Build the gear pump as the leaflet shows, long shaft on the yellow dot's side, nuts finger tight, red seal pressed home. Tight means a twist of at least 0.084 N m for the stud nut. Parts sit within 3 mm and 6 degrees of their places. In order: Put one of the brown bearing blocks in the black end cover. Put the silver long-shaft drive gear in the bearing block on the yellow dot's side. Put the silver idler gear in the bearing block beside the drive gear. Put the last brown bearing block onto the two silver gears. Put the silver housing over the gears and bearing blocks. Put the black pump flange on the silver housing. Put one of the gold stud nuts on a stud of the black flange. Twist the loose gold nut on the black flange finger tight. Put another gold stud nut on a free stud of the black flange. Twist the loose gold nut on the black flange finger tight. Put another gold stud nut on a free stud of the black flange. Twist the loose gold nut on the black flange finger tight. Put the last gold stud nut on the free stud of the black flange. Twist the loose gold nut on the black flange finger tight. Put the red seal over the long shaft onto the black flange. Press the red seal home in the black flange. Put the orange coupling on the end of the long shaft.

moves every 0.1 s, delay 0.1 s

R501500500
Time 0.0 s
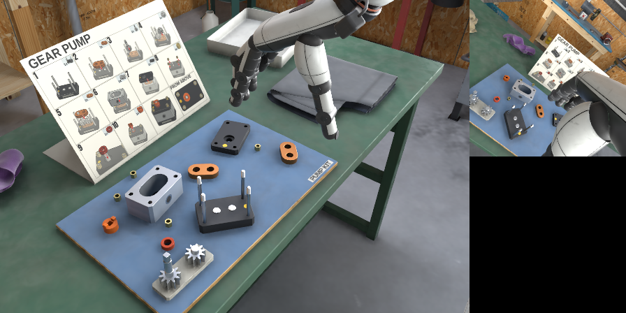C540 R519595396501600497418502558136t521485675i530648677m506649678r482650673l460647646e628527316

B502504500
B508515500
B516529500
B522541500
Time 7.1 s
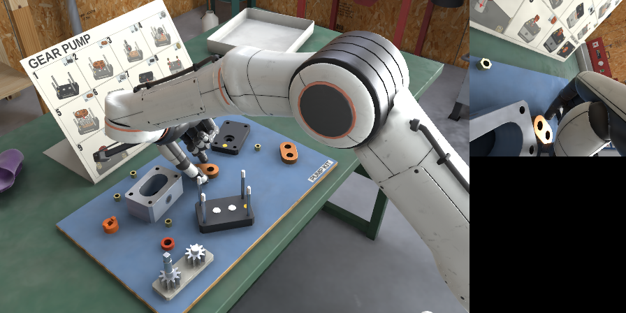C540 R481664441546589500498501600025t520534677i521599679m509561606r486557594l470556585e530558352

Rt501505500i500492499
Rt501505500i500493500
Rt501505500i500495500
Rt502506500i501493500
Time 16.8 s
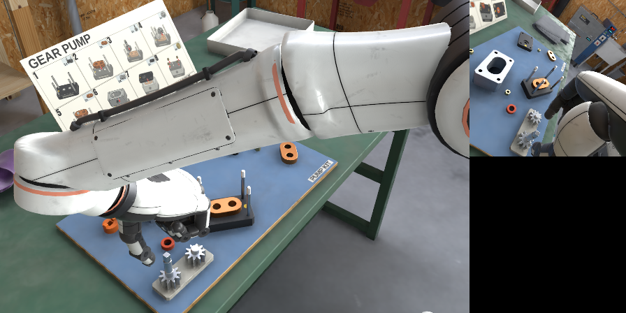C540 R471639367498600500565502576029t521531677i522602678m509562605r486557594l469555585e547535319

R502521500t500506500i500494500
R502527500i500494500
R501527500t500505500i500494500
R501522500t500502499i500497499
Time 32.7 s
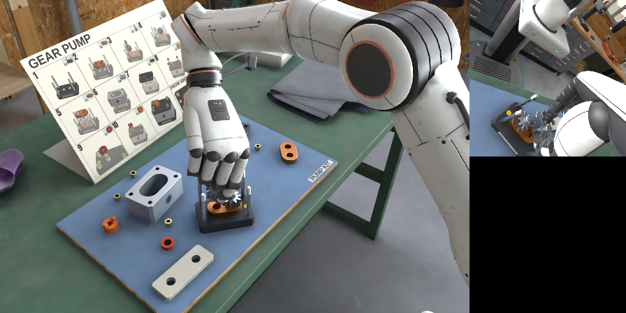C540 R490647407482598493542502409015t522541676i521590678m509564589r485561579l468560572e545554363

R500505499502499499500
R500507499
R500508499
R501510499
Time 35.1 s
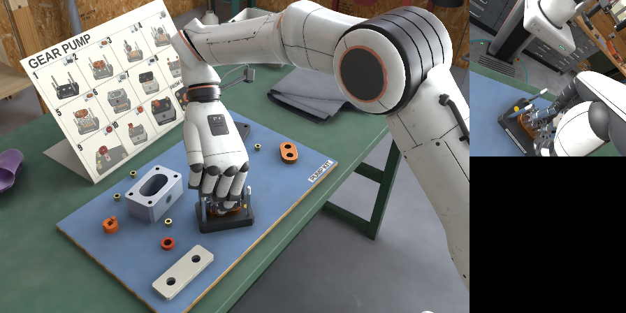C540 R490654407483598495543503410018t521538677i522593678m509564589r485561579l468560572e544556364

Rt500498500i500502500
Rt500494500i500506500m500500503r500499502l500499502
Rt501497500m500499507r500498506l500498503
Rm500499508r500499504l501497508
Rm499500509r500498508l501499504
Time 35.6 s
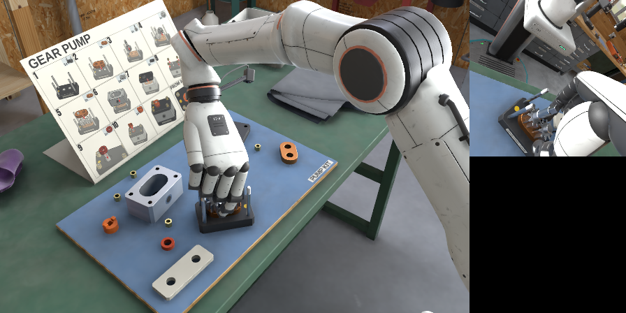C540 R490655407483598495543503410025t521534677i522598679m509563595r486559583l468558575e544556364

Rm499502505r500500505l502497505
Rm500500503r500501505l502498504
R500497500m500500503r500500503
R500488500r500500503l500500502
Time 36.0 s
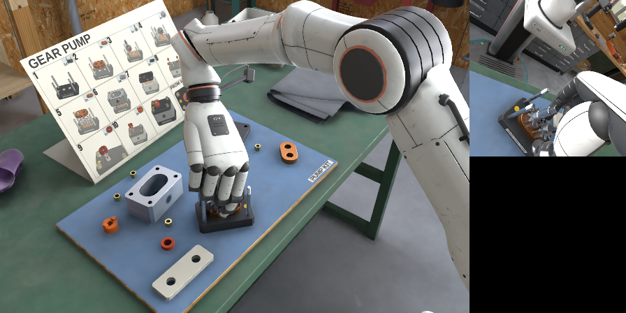C540 R490654407483598495543503410025t522535677i522599679m509563601r486559590l470555582e544556364

R501478499m500500503r500499502l500500502
R501467500
R501462501500500499500m500499502r500499501
R500461500r500499501
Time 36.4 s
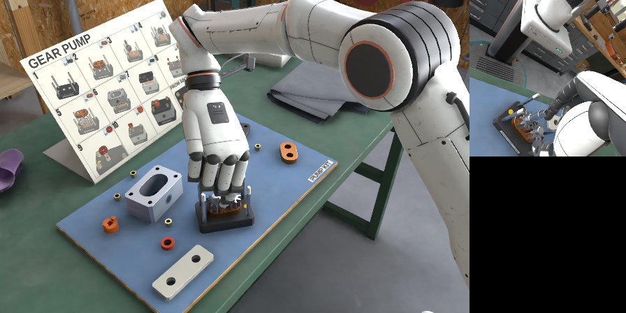C540 R490641408483598495543503410025t522535677i522599679m509562605r486558593l470555584e546553361

R500467499
R500481499
hold
hold
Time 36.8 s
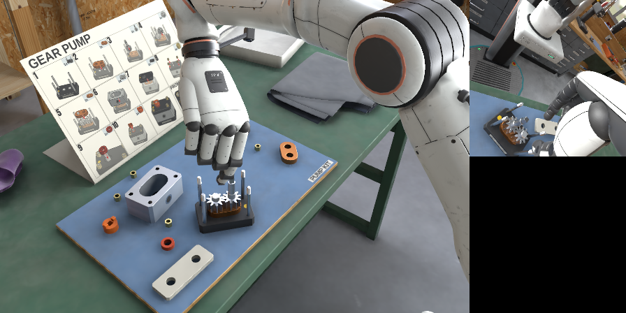C540 R490632408483598495543503410024t522535677i522599679m509562606r486557594l470555584e546552360

hold
R501499499
hold
Rt500498500i500502500m500500501
Rt499487503i501516503m499498516
Rt499469503i502531502m498518548
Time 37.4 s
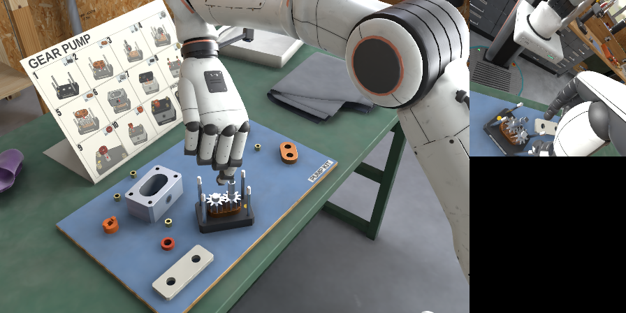C540 R490633408484598495543502410027t521533677i522601679m509561607r486557594l470555584e546552360

Rt500463500i509538499m496562565
Rt501466496i507527497m500575548
Ri508516496m502557518
Rm503528501
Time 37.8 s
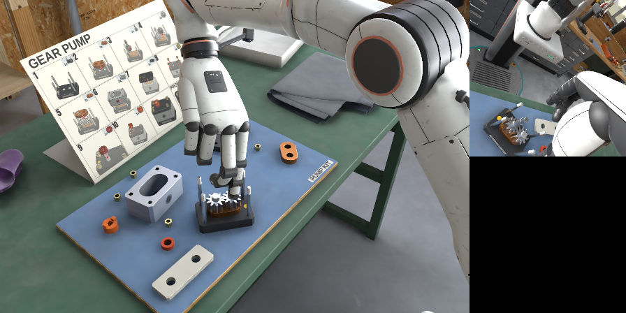C540 R490633408484598495543502410125t521489677i530643679m507628678r486557594l470555584e546552360

Rm502515500
hold
hold
R504495504t500511502i500491501m500491500
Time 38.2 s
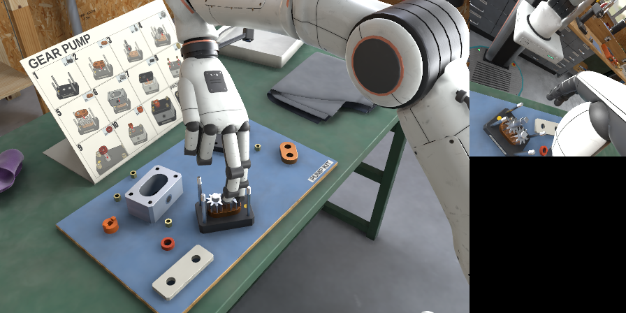C540 R490633408484598495543502410136t522485675i534648677m509649678r486557594l470555584e546552360

R509491509500499500500t500517502i500485502m500488500
R516496517500494499500t500516501i500486501m500489500
R521504524501488498500t500511500i500489500m500489500
R522509527501484498500t500510500i500490500m500488500
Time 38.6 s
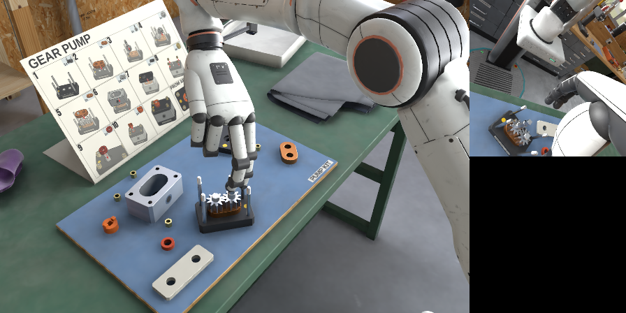C540 R496632415485599494551503414107t522504677i533630678m509634678r486557594l470555584e546555364

R520509526502483497500t500513500i500490500m500488500
R519508524503483497500t500511500i500489500m500488500
R520507524503482497500t500509500i500490500m500488500
R521506525503481497500t500509500i500489500m500488500
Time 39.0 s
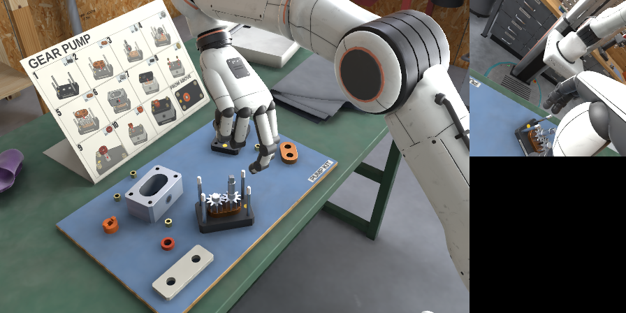C540 R503635424489599493569503428081t522517677i533618678m509620678r486557594l470555584e545559368

R521507525503482497500t500509500i500488500m500488500
R521508525503482497500t500509500i500494500m500489500
R521508525503482498500t500502500i500494500m500494500
R520507524504482498500t500503500m500497500
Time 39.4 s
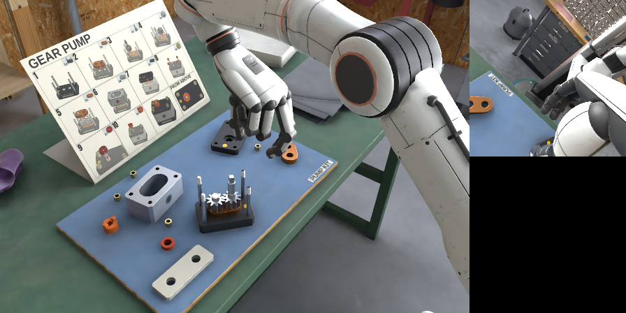C540 R512638435494600493586502450056t522528677i533606678m509604678r486557594l470555584e545561369

R520506524504482498500t500501499i500497499m500498499
R519505523504482499500t500507499i500496499m500496499r500500498l501501498
R520505523504481499500t500501500i500499500m500499500r500499500l500501500
R520506523505482499500t500504500i500498500m500499500r500500499l500501499
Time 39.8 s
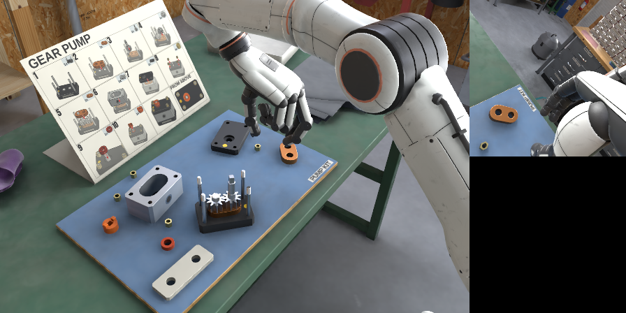C540 R522642447497600496598502478048t522532676i533601678m509601677r486557593l470556583e547558368

R520508523505482499500t499499500i500502500m500502500r500500501l500500501
R519515522504484499500m500502500
R516522518504486500500
R509526511503491500500t500499500
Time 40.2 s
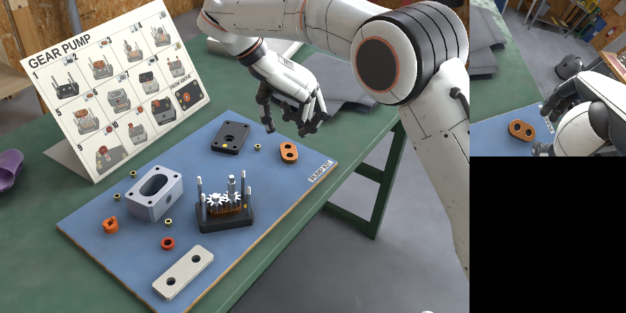C540 R530649456498600500600502503050t521531676i533603678m509603678r486557594l469556584e550555368

R503523503
R500515499
hold
hold
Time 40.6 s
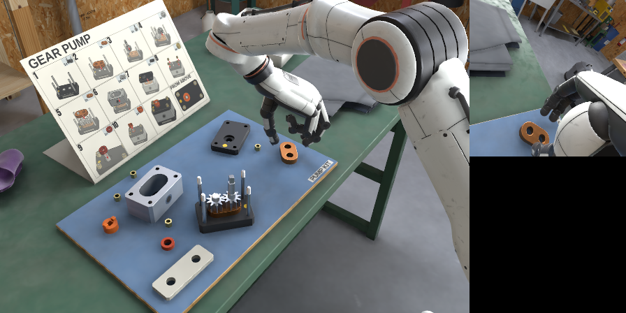C540 R531656457498600501600502505051t521531676i533603678m509603678r486557594l469556584e550556368

hold
R501506500
R501512500
R501516499
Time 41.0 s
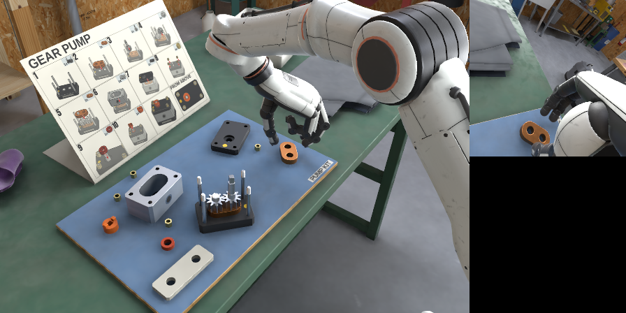C540 R531657457498600501600502505051t521531676i533603678m509603678r486557594l469556584e550557369

R501514498
R501512498
R501508499
R500504499
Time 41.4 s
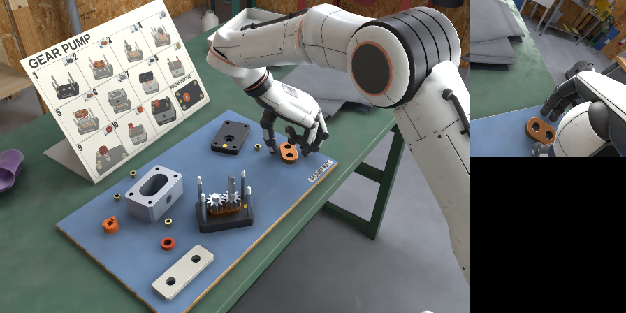C540 R531664457498600501600502505051t521531676i533603678m509603678r486557594l469556584e549559370

hold
hold
Rt500504500i500496500m500496500
hold
R501500499i500496500m500496500
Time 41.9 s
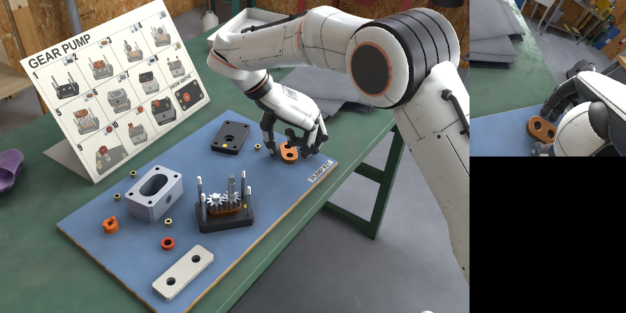C540 R531664457498600502600502505048t521532676i534601678m509600678r486557594l469556584e549559370

Rt500504500i500496500m500496500
Rt500504500i500496500m500496500
Rt500505500i500496500m500496500
Rt500506500i500496500m500496500
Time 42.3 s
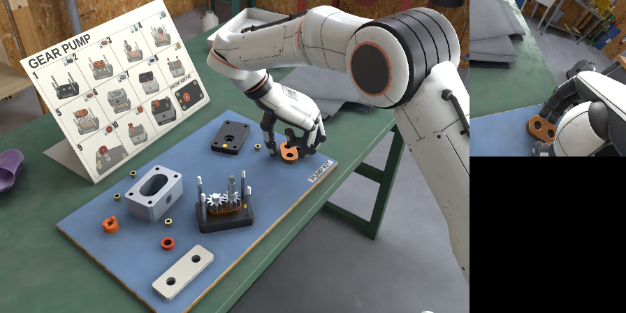C540 R531664457497600502600502505040t521533677i534595678m509595678r486557594l469556584e549559370

Rt500506500i500496500m500501500
Rt500507500i500501500m500501500
Rt500508499
Rt500509499
Rt501505499
Rt501511497i500496499m500496499r500500499l501500499
Rt502520495i499491498m499492497r500500496l501501496
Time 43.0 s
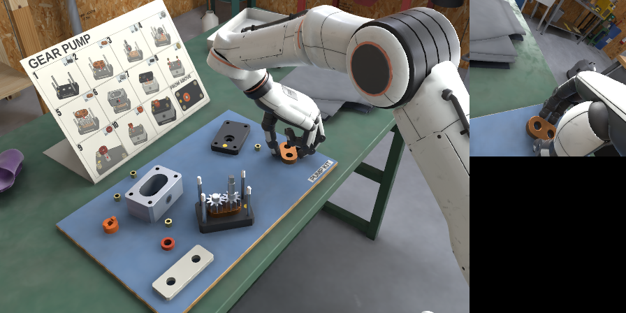C540 R531664457497600502600503505036t521538677i534595678m509595678r486557594l470556584e549559370

Rt503528492i498488497m499488496
Rr500500496l501501496
Rr500500496l501501497
R502497499i499489497r500501496l501501497
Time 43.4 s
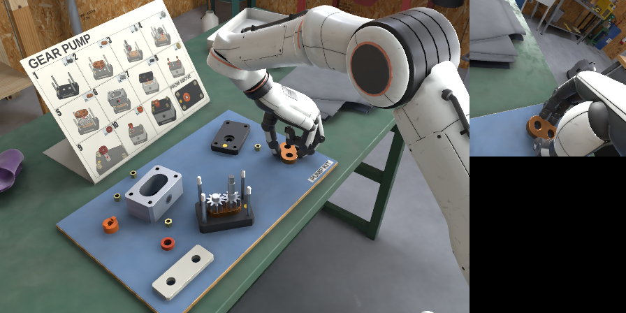C540 R531664457497600502600503506033t521539677i533594678m508593677r486557588l470557579e549559370

R502489499t502526492r500501496l500501497
R499478497r500501496l500500497
R496466493500499500500r500501496l500501497
R492464487500495500500
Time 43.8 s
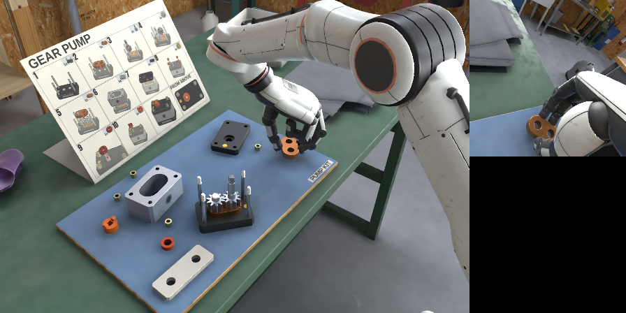C540 R530654455498600502600502507033t521540676i533594678m509594678r486558582l470558574e550555367

R488470482500488500500t502525493r499501497l500501498
R486480479500482499500
R486486480500481499500r499502498l500501499
R487489482500481500500
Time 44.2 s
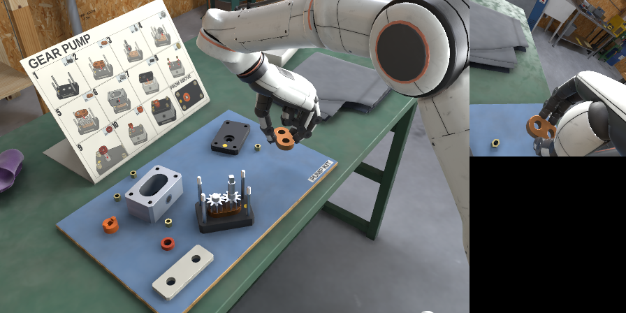C540 R525647448498600501596502529033t521540677i533594678m509594678r486559580l469559573e552546356

R488490483500481501500
R488490482500481500500
R488490482500481500500
R488490483500482500500
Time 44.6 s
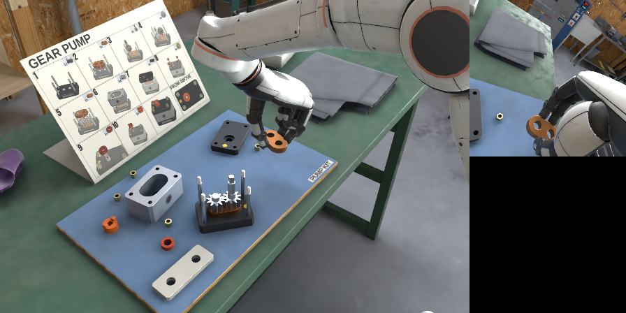C540 R519643441498600500583502555033t521540677i533594678m509594678r485560580l469560573e556538346

R487490483500482501500
R487490482500482501500
R488491481500481500500
R489491481500481500500
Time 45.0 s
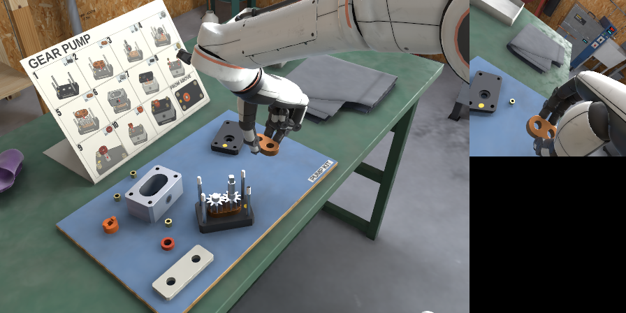C540 R513639432498600500561501579033t521540677i533594678m509594678r485560580l469560573e561533337

R488490481499481501500
R488489482499481501500
R489490483500482501500
R488490483500482501500
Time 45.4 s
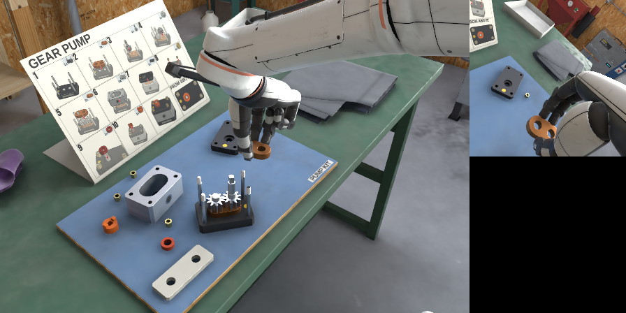C540 R507636425498600499537502593033t521540677i533594678m509594678r485560580l469560573e567529329

R488490483500481501500
R488490483500481500500
R489491483499481500500
R489491483499481501500
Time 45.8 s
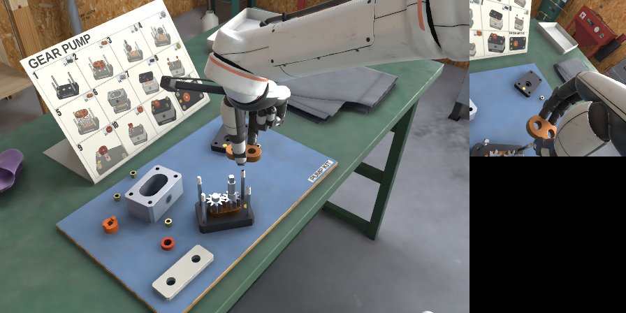C540 R502632418499600498508502600033t521540677i533594678m509594678r485560580l469560573e573527322

R489491482500481501500
R487492480500482501500
R486494478499484501500t501525493r500501499
R488500482499488501500
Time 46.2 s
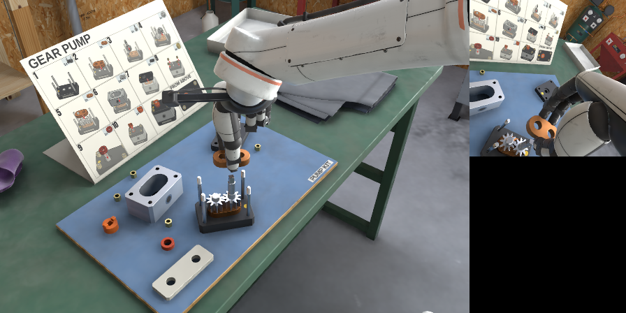C540 R496630409499600498482502598033t521540676i533594678m509594678r486560579l469560573e579526317

R493509490
R499513497499499501500
R501508500
hold
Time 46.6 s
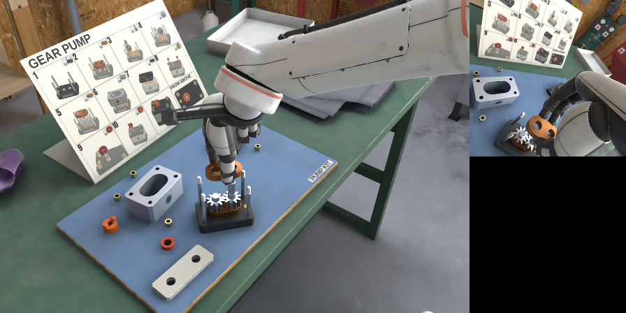C540 R495634408499600497479503598033t520540676i533594678m509594678r486561579l469560572e578526317

R501498500500500500500
hold
hold
R501501499502499501500
R501504498503498501500
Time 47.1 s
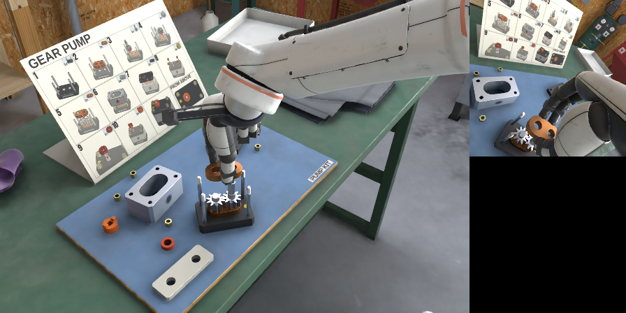C540 R495634408499600498478502598033t520540676i533594678m509594678r486561579l469560572e579526317

R501506498
R500507499
R500511500
R500513499
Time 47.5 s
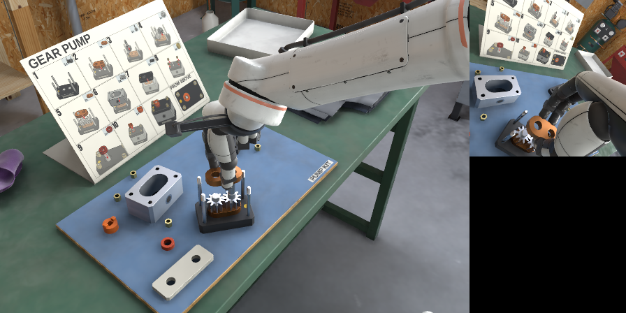C540 R495638407498600499477500597033t520540676i533594678m509594678r486561579l469560572e578526318

R501514499
R501514499
R500513500
R501512500
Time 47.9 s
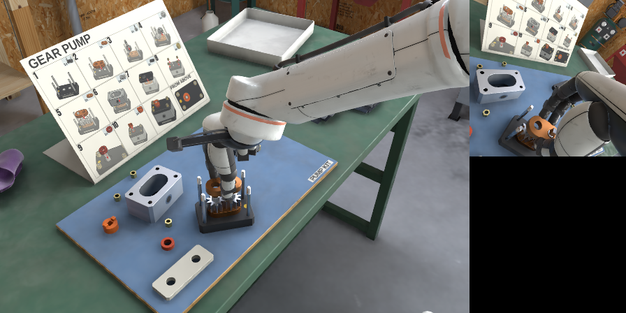C540 R494645407498600499477500597033t520540676i533594678m509594678r486561579l469560572e575526320

R501511499
R502509500
R501506500
R501505500
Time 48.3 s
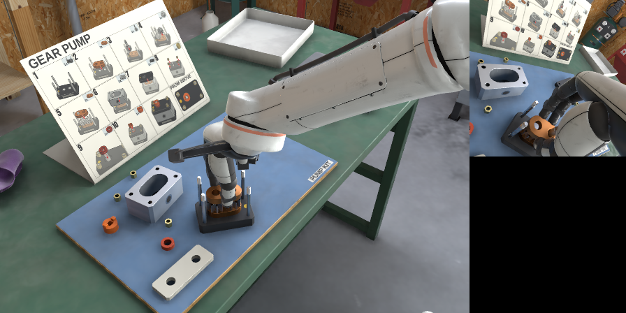C540 R495650407498600499477500597033t520540676i533594678m509594678r486561579l469560572e573527322

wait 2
R501500500t501518496i499491498m500491497
Rt500506499i500497499m500497499
Rt500499500i500501500m500501500
Ri500501500m500501500
Rt500499500i500502500m500502500
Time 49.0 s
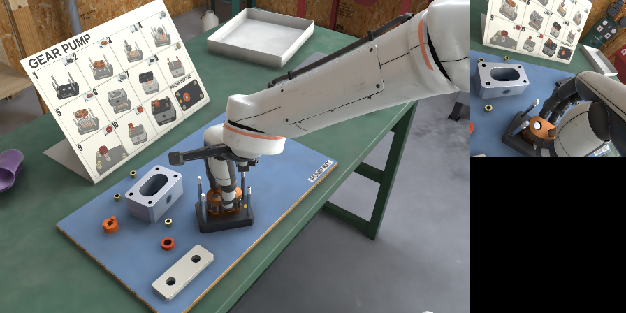C540 R495650407498600499478500597037t520538677i534596678m509596678r486561579l469560572e572527322

Rt500498500i500502500m500502500
Rt500493500i500506500m500505500r500499502l500499502
Rt501488500i500511500m500510500r500496504l499500504
Rt501486500i500515500m500514500r500498508l500498505
Rt501485500i500516500m500516500r500499506l502497508
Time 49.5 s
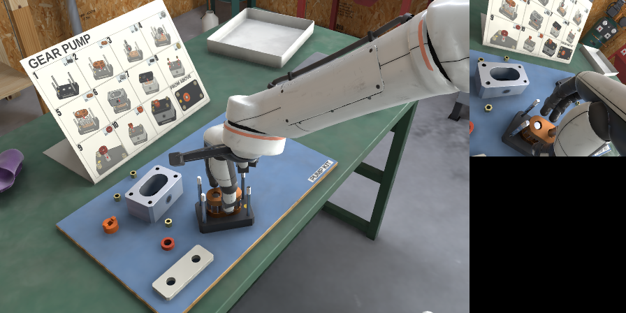C540 R495650407498600499477500597065t521524677i534611678m509610678r486557586l468558578e572527322

Rt500487500i500513500m500513500r500500504l502497505
Ri500506500r500500503l501498504
Ri500502500r500500503l500500502
Rr500500503l500500502
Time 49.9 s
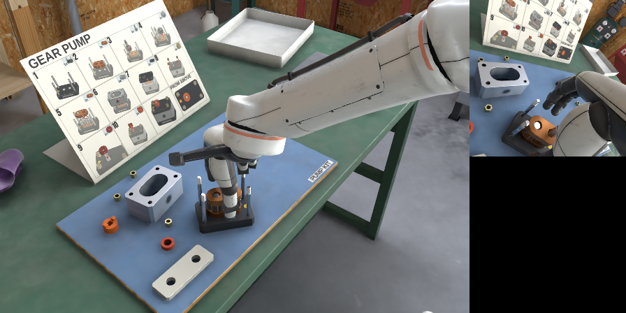C540 R495650407498600499477500597086t521513677i534620678m509620678r486557591l469556583e572527322

Rr500500503l501500502
Rr500500503
R500497499
R500489499
R499480499
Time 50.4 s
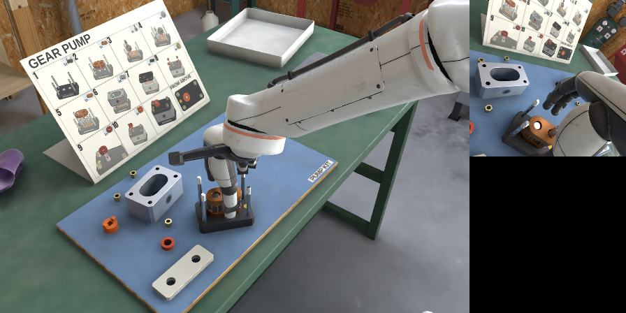C540 R494648407498600500478500597086t521513677i534620678m509620678r486557594l470556585e573527321

R494471502500498500500
R487468505500496500500
R479476507500490500500
R475487508499485500500
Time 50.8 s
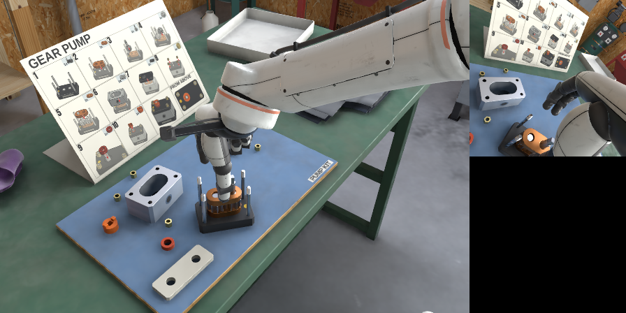C540 R487636409498600500467500594086t521513677i534620678m509620678r486557594l470556585e575526320

R474494509499483500500
R474497509500482500500
R473498509500482501500
R473498509499482501500
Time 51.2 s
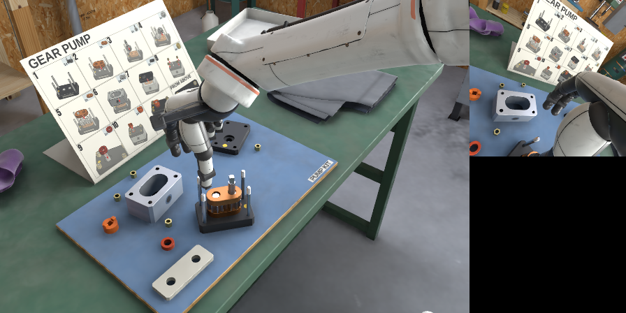C540 R477635413500600498446501584086t521513677i534620678m509620678r486557594l470556585e569528325

R474498509500482501500
R474499509500482501500
R475502509500483501500
R476507509499483502500
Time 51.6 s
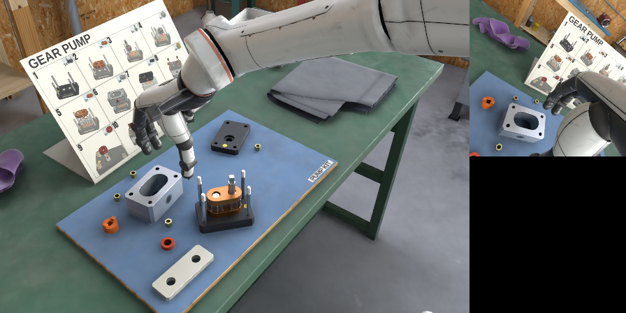C540 R465635417502600498425503567086t521513677i534620678m509620678r486557594l470556585e562531333

R480515508499483502500
R486522506500485502500
R492526503500491501500
R498524501
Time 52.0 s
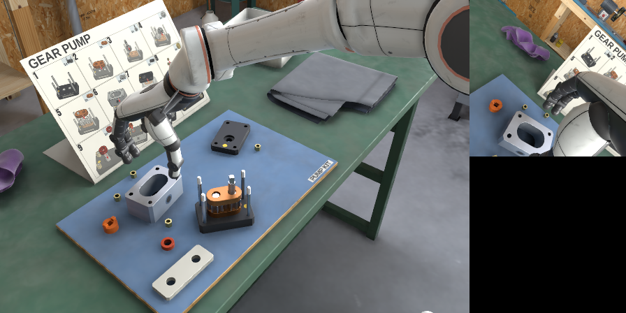C540 R458645420502600497413503549086t521513677i534620678m509620678r486557594l470556585e555536341

R501515500
hold
hold
hold
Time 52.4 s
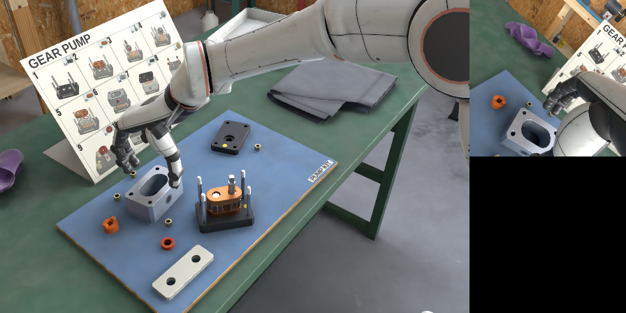C540 R458648420501600497413503549086t521513677i534620678m509620678r486557594l470556585e554537342

R501506499
R501512499
R500516499
R500515499500500501500
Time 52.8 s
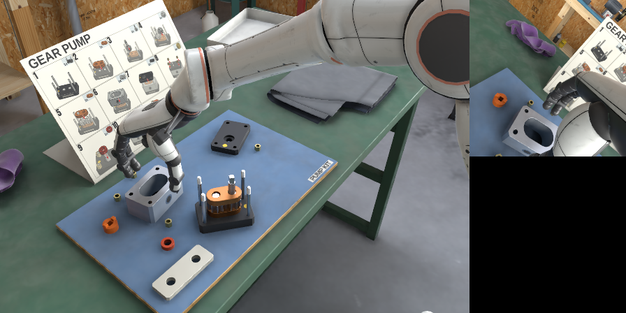C540 R458652420501600497413503550086t521513677i534620678m509620678r486557594l470556585e553538344

R500513499
R501509499
R501505499
hold
